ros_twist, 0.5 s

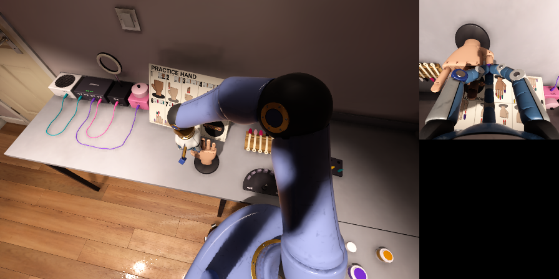R 262 447 162, 15 6 -99, 9 99 8, 3, tips 0 -9 146, 8 5 146, -9 5 147. Base. Head 33 59. Camera -3 188 825, 43 28 -86, 55 -84 0

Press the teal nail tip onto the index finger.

twist: {linear: {x: 0.000, y: -0.001, z: 0.000}, angular: {x: 0.00, y: 0.00, z: 0.00}}
gripper: {position: 0.029}
thumb: {thumb_x: 0.000, thumb_y: -0.026, thumb_z: 0.000}
index: {index_x: 0.020, index_y: 0.012, index_z: 0.000}
middle: {middle_x: -0.020, middle_y: 0.011, middle_z: -0.002}
cmd_vel: {linear: {x: 0.000, y: 0.000}, angular: {z: 0.000}}
head: {pan: 0.00, tilt: 0.00}
